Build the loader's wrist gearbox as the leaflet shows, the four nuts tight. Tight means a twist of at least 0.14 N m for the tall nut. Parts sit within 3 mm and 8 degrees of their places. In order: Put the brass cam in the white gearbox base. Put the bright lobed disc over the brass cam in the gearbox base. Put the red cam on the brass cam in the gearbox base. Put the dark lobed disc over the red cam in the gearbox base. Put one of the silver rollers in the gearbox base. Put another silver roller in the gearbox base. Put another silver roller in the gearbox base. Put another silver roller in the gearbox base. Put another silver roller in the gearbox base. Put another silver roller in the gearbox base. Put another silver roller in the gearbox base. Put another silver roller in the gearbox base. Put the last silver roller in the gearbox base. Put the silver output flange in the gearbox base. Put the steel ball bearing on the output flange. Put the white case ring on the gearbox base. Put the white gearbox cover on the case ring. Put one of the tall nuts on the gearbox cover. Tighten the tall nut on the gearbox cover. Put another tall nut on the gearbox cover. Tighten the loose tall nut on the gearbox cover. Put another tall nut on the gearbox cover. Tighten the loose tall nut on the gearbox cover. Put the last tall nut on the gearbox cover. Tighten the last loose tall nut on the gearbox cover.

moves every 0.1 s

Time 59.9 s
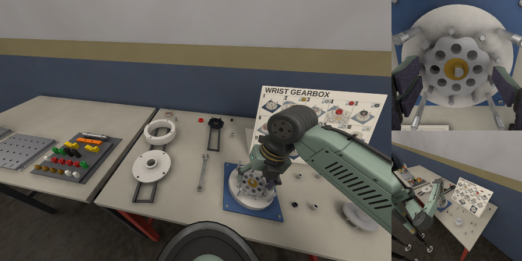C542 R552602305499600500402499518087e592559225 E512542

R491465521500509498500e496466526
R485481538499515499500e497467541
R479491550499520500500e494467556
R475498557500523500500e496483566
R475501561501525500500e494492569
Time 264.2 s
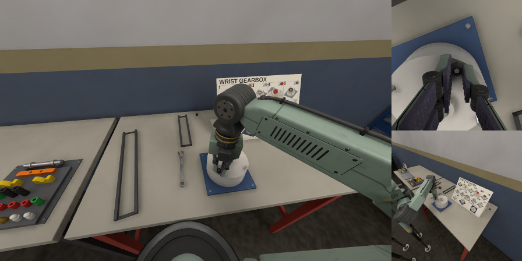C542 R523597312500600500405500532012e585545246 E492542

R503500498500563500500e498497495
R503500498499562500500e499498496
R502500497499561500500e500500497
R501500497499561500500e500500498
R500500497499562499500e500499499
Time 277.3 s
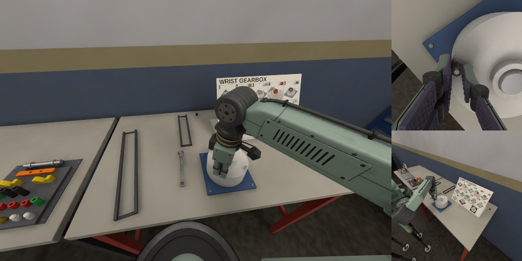C542 R524598311500600500542500591012e584544243 E492542

R498498498500562500500e499497498
R498499499500561500500e497495499
R497498499500562500500e498497500
R497498500500563500500e501501503
R497498500500562500500e501502505
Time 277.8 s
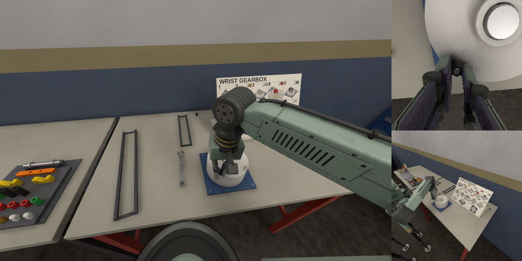C542 R523598310500600500600500503012e584543243 E492542

R498499501500562500500e501501505
R498498502500563500500e500500504
R499498502500562500500e500499503
R499498502500562500500e500500503
R499498502500561500500e499498502
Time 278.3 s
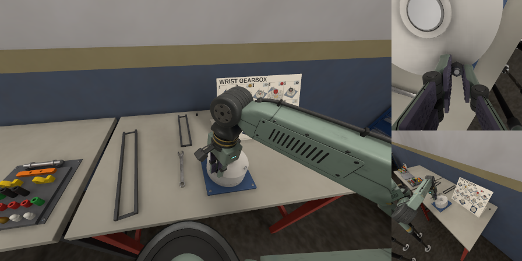C542 R522598310500600500538500407012e584544245 E492542

R500498503500562500500e499498502
R500498503500557500500e499497501
R501498502500537499500e500498501
R500498501500515499500
hold
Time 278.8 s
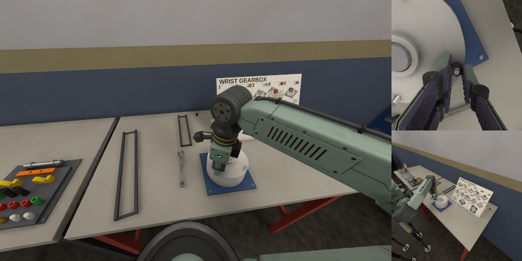C542 R522598311500600500462500408012e584543246 E492542

hold
R500498499501481500514
R500498498501462500509
R500499497500448500500
R500501497499442500500e508525512
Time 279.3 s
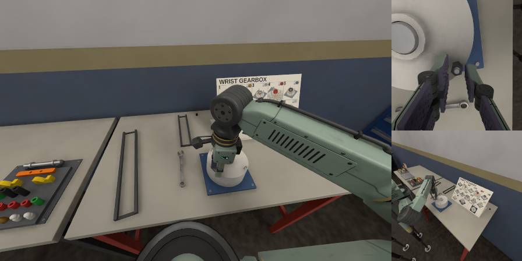C542 R522597311500600501495501400020e587552250 E492542

R500501497500438500500e503511503
R501500496500437499500e501504500
R502500497500439499500e501503499
R502500499500438500500e501504499
R503500500500438500500e501502497
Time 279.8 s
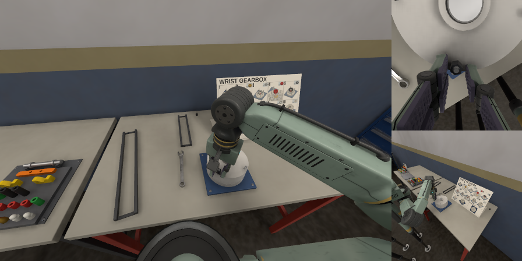C542 R522598309500600500592500460021e588556250 E492542

R503500500500439500500e500500497
R503500501500438500500e499498497
R503499501500437500500e499498498
R503499501500438499500e499497499
R502500502500438499500e500498500
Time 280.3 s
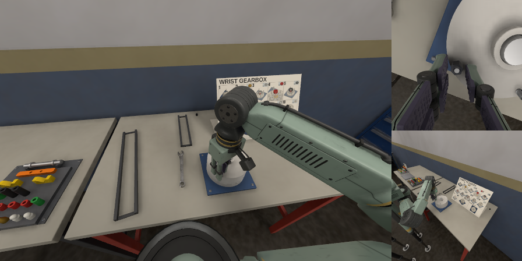C542 R524598310499600500584500554021e588556249 E492542

R502501503500438500500e499498500
R501500503500439500500e500499500
R501500502500439500500e499498501
R500500502500438500500e499497501
R499500503500438500500e499496501
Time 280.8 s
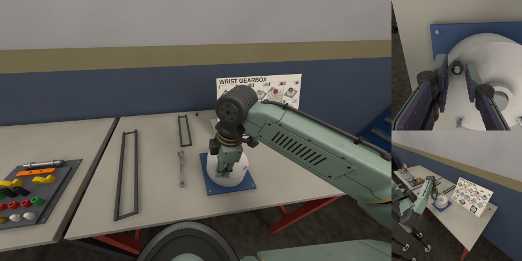C542 R524598311500600500489500599021e588555249 E492542

R498500503500438500500e501502505
R498500502500438500500e500502506
R497500502500438500500e501499502
R497499502501439500500e498496502
R496499501500437500500e501505508
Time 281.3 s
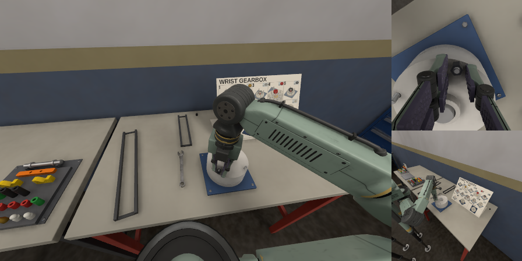C542 R523598312500600500403500525021e588554251 E492542

R497500500500438500500e501505506
R497501500500443500500e502511509
R499500499500462500500
R499500500500485500500
R500500500
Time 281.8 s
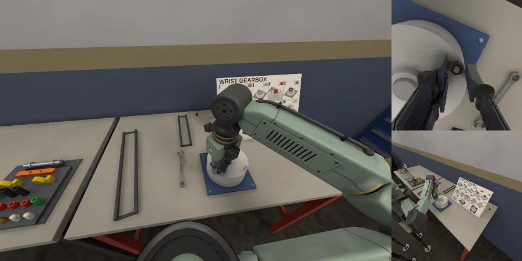C542 R522597312500600500414500450021e589559255 E492542

hold
R501500500500503500479
R502500500500519500500e498488491
R502499500500537500500e495477485
R503499500500551500500e492469480
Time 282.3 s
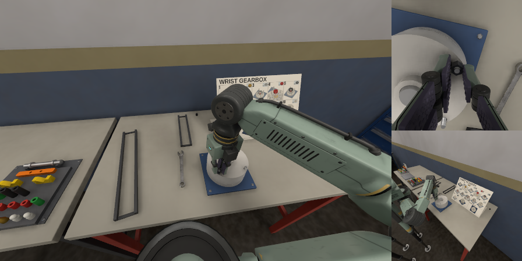C542 R522598312500600500404500473013e588554252 E492542

R503500500500558500500e489466478
R504500500500562500500e492476483
R504500499500563500500e497492491
R503500499500563500500e498496494
R503500498500563500500e498496494
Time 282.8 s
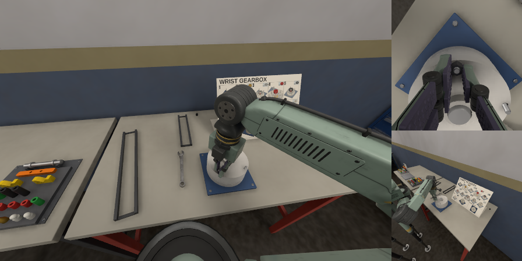C542 R524597312500600500431500572012e585545245 E492542

R503499497500563500500e498497494
R502499497500563500500e500500496
R501499496500562500500e497496495
R500499496499562500500e497494495
R499499496499562500500e498496497
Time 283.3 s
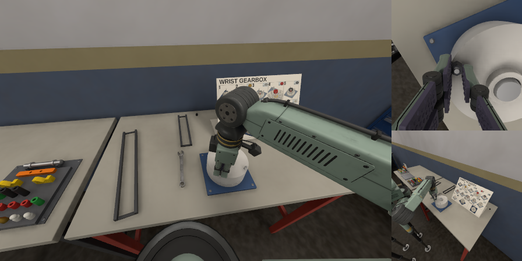C542 R524598311499600500536500593012e584543242 E492542

R499500496499562500500e499499499
R498499497500563500500e502504502
R498499497499563500500e502505504
R498499498499561500500e499497501
R497499498499561500500e497493500
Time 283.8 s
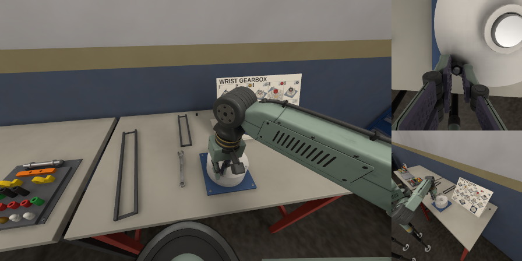C542 R523598310500600500599500511012e584543242 E492542

R497499499500561500500e499496501
R497499499500561500500e501501504
R498499500500562500500e502505506
R498499501500562500500e503506507
R501500499500476500500e499498497
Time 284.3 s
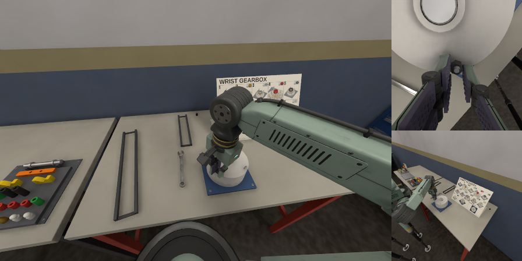C542 R522598310500600501556500417014e584543245 E492542

hold
hold
hold
R500500500
R500500500500503500500e501503503
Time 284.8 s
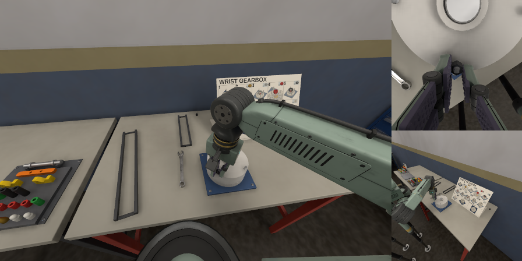C542 R522598310500600501585500447012e583542243 E492542

R500500501499508500500e504508507
R499500501499513500500e503506507
R499499501499517500500e501502505
R499499501500514500500e501502503
R500499501500508500500
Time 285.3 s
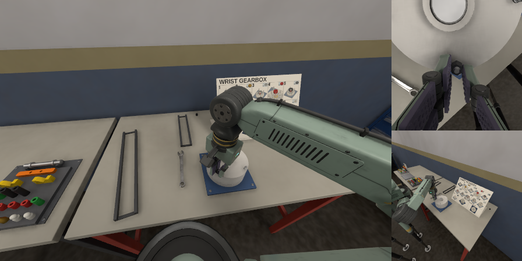C542 R522598310500600500572499431013e584545246 E492542

R500499500
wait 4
R500498500
hold
hold
R499498500500506500500
R499498500500510500500
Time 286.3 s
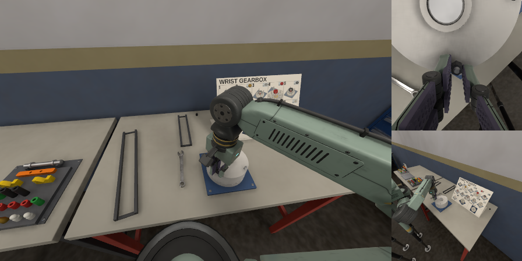C542 R522598310500600500569499428013e584544246 E492542

R499498500500509500500
hold
R500498500
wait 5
R500497500
hold
hold
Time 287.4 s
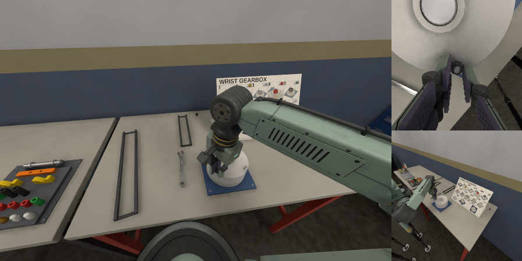C542 R522598310500600499563499423013e584543245 E492542

R500497500501506500500e503506502
R500498501501511500500e504509505
R500498501500516500500
R499498501500518500500
R499498501500519500500e499498500
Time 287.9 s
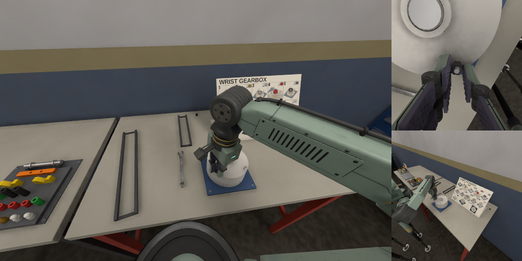C542 R522598310500600500547500412014e584544246 E492542

R499498501500519500500e503506504
R500498502500519500500
R500498502501519500500
R500498501501520500500e499498499
R500499501501519500500e502506503
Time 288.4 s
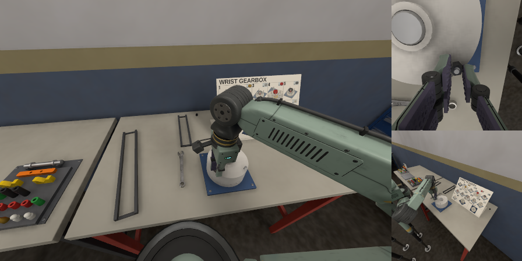C542 R522598311500600500511500401013e584544246 E492542

R499499501500518500500
R499499501500518500500
R499499502500519500500
R499499502501519501500
R500499502501519501500e499499499
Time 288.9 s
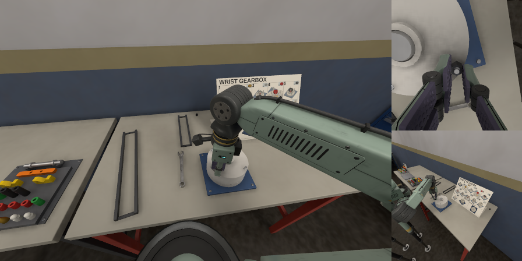C542 R522598311500600500478500402013e583541245 E492542

R500499502501517500500e503507504
R500499502500512500500
hold
R500499501
hold
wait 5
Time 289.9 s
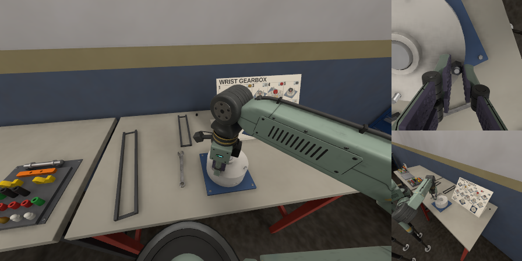C542 R522598311500600500465500406013e584543246 E492542

R500499501501500500515
R500499501501500500511
hold
hold
hold
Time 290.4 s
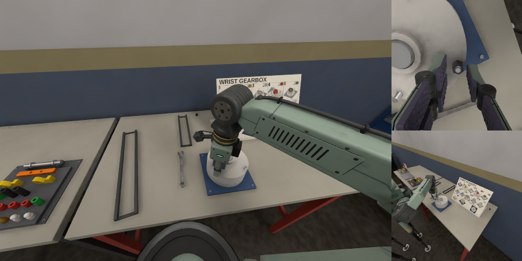C542 R522597312500600501464501407024e584543246 E492542

R500496500
R499490501500498500500
R496485508500492500500
R492483517500484500500
R488488531499470499500
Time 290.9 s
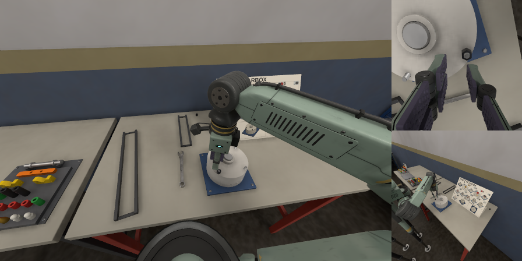C542 R520591316500600501480500402024e583542251 E492542

R485495543499458499500
R483500552500448500500
R483502555501444500500e489522566
R483501558501442500500e482520564
R482500558501442499500e477510556
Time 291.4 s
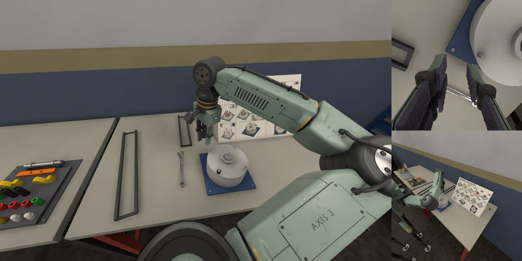C542 R511590343500600499567500426024e579551283 E492542

R483500559501441499500e473503549
R485500558501441499500e472504544
R488500557501443500500e472511542
R489500558501443500500e470512540
R490500559501442500500e466511539
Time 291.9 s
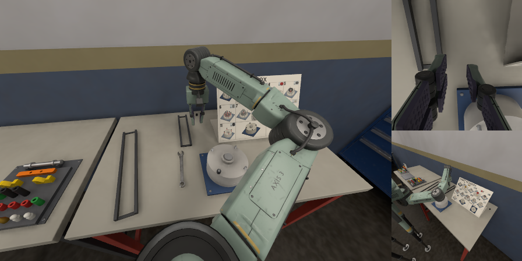C542 R504590373500600499598500520024e563554307 E492542

R490501560502441500500e463508536
R494502559502443500500e462506532
R498504557502446500500e461504529
R502511556502448500500e461506526
R506520555502449500500e461508523
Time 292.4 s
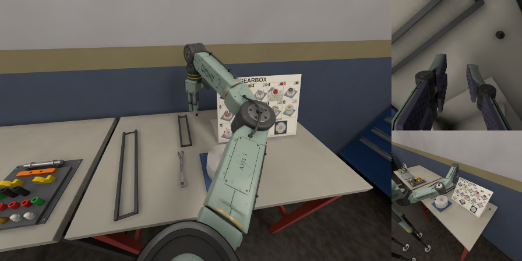C542 R502593402499600499539501592024e543558324 E492542

R509527551502453499500e461510520
R511530547502457499500
R510527536502466499500
R507519521502480500500
R504510510502490499500
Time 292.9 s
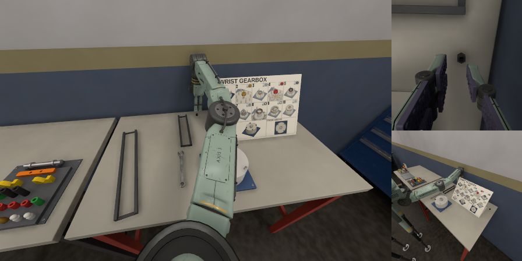C542 R505605420499600499481501598024e523563333 E492542

hold
R501501502
hold
hold
R499507500500501501506
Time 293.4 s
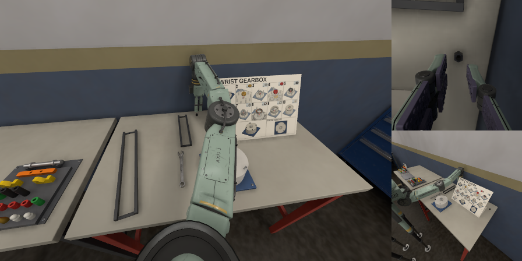C542 R506606421500600501480499598024e523563333 E492542

R498513500
R497519501500501500500
R497519501
R498517501500501500497
R501513500
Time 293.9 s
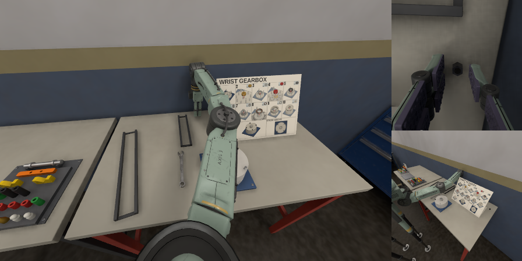C542 R505615421500600500482500598029e525568333 E492542

R500507501
hold
R499501500
R500501500
hold
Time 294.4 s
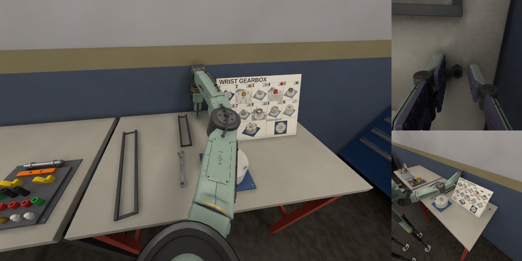C542 R504616421500600500482500598027e525569334 E492542

hold
hold
hold
R500501500
R500502500
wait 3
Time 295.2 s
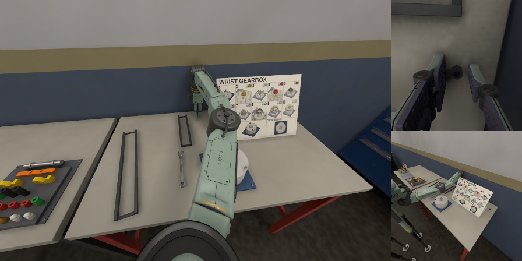C542 R504617421500600500482500598027e525570334 E492542

R500500500500500500473
hold
hold
hold
hold
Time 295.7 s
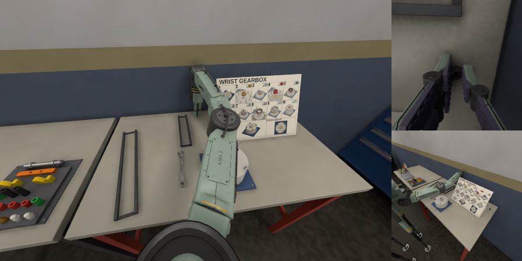C542 R504617421500600500482500598012e525570334 E492542

hold
R500499500
R499497499
R498490498500499500500
R496480497500497500500
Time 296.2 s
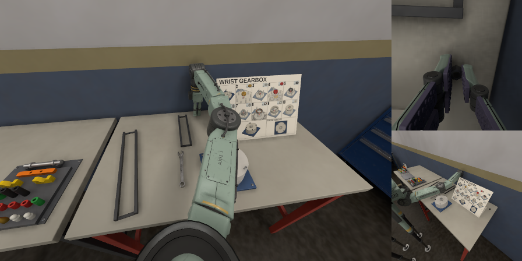C542 R504614420500600501481499598011e525569333 E492542

R492470490500492500500e505483496
R486462478500485500500e517480492
R483460464500477500500e531482486
R482463452499470500500e537481481
R488472443499465500500e543480476
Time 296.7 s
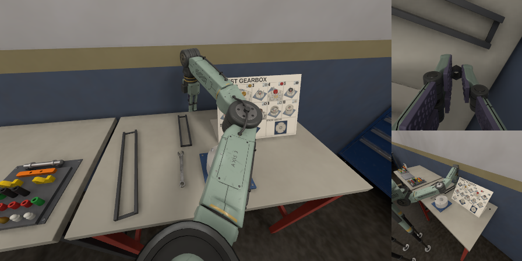C542 R496596404501600502446499584011e536560328 E492542

R496481439498463500500e545481470
R506490438498463500500e545484467
R512496437498463500500e545493465
R517499437498462500500e544498463
R521499441498463500500e540494459
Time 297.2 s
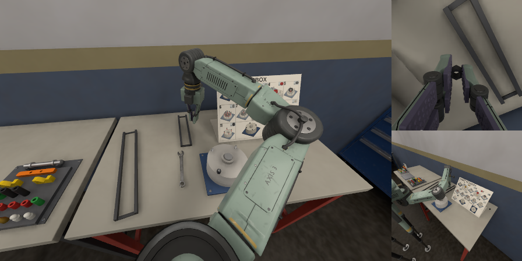C542 R501592372501600502406500534011e560554310 E492542

R524500442498463500500e538497457
R526499443498463500500e535499455
R527499443498462500500e533499451
R527498443498463500500e530505452
R525498448498467500500e526512457
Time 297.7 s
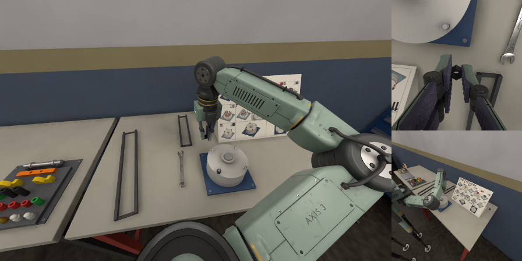C542 R514592343500600502405501470011e578553287 E492542

R522499456499472500500e520506458
R517500469499479500500e512497465
R510500482499488500500
R505500493499495500500
hold
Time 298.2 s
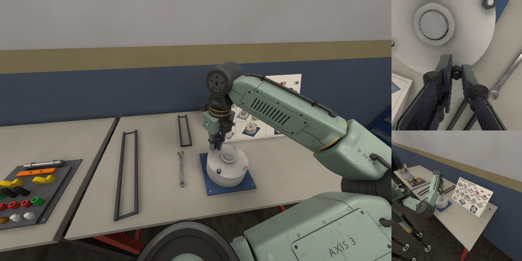C542 R520592332500600501415500447011e584555272 E492542

hold
hold
hold
R499501502
R498502504
R497503506
